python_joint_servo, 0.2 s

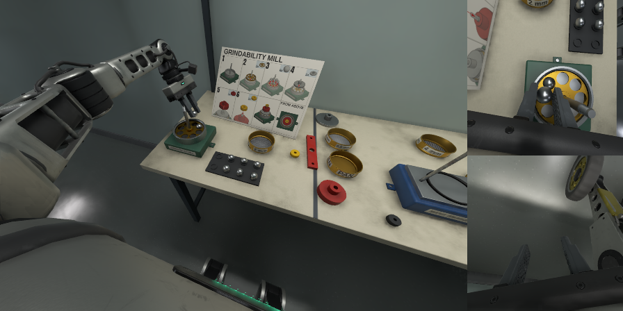R joints -39 15 6 78 -141 33 -55, 94 -328 488, 18 11 -98, -50 87 0, 50. L joints 80 41 -75 40 -76 93 -99, 558 341 921, -6 -43 -90, -99 14 0, 24. Torso joints 403. Base. Camera 113 25 1272, 61 21 -76, 33 -94 0
right.servo_j([-0.675, 0.267, 0.097, 1.353, -2.466, 0.583, -0.959])
right.gripper.move(0.050)
left.servo_j([1.388, 0.715, -1.315, 0.702, -1.320, 1.630, -1.735])
left.gripper.move(0.024)
torso.move(0.403)
base.move(0.000, 0.000, 0.000)

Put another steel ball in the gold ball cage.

right.servo_j([-0.675, 0.267, 0.097, 1.353, -2.466, 0.583, -0.960])
left.servo_j([1.364, 0.693, -1.323, 0.644, -1.331, 1.619, -1.800])
left.gripper.move(0.017)
